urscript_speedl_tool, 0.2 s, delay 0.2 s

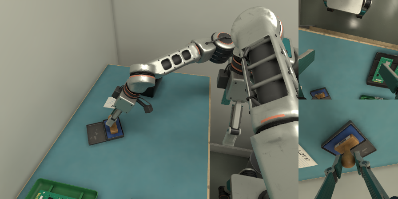R -152 627 593, -49 87 10, -20 0 -98, 29. L 213 443 405, 0 100 0, -22 0 -98, 144. Camera 702, 0 66 75, 100 0 0

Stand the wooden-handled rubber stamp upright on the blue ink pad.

speedl(in_tool([0.000, 0.000, 0.000, 0.00, 0.00, 0.00]), a=5) # right
rq_move(148) # right
speedl(in_tool([0.000, 0.000, 0.000, 0.00, 0.00, 0.00]), a=5) # left
rq_move(0) # left
